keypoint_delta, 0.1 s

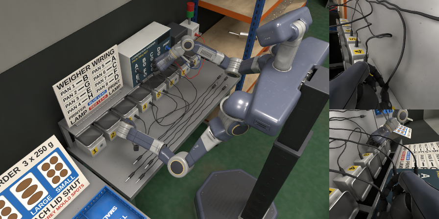R -55 1012 1217, -53 76 37, -58 0 -81, 3, tips 19 34 106, 19 58 108, 6 45 63, -10 43 56, -22 42 51. L -230 1203 942, -59 76 28, -62 -20 -76, 3, tips 18 -34 106, 18 -59 107, 6 -45 63, -10 -43 56, -22 -42 51. Base. Camera 1236, 0 74 68, 100 1 0

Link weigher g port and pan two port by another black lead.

R500500501502501503497501496t500498501i499502500m500500500r500500500l501500501 L499500500497499498503501504t500502500i500498500m500500500r500501500l501501500 B500500500
